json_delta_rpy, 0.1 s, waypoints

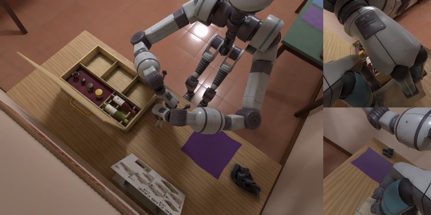R 643 -36 998, -1 -1 -100, 1 100 -1, 0, tips 22 46 154, 29 66 155, 6 62 156. L 734 -41 996, 0 1 -100, 1 100 1, 0, tips 22 -45 153, 30 -65 154, 6 -62 155. Base. Camera 1156 166 2197, -36 -18 -91, -59 80 8

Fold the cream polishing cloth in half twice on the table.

{"right": {"position": {"x": -0.1, "y": 0.0, "z": -0.1}, "thumb": {"thumb_x": 1.8, "thumb_y": 19.1, "thumb_z": -6.0}, "index": {"index_x": -0.4, "index_y": -10.7, "index_z": -3.9}, "middle": {"middle_x": 0.4, "middle_y": -6.8, "middle_z": -3.3}}, "left": {"rotation": {"roll": 0.6, "pitch": -0.2, "yaw": 0.1}, "thumb": {"thumb_x": 0.7, "thumb_y": -15.6, "thumb_z": -4.8}, "index": {"index_x": -0.6, "index_y": 8.0, "index_z": -3.2}, "middle": {"middle_x": 0.5, "middle_y": 6.3, "middle_z": -3.2}}, "base": {"forward": 0.0, "left": 0.1, "turn_left": 0.0}}
